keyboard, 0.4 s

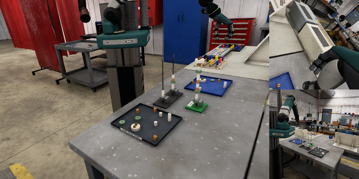R 496 183 1036, -1 100 1, 98 1 -18, 30, tips 16 24 125, 21 69 125, 4 69 125. Base. Camera 473, -3 42 91, 100 8 0

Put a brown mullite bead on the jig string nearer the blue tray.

> d21 f60 w15 q2 x1 thumb -1 1 0
